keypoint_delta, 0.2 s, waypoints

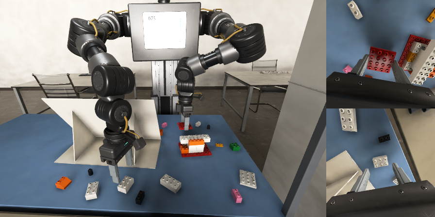R -135 365 372, 0 100 0, -35 0 -94, 62. L 101 372 681, 0 100 0, 10 0 -100, 63. Base. Camera 436, -1 38 92, 100 2 0

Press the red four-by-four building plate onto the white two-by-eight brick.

R500501500 L518475430500499509503500489 B500500500
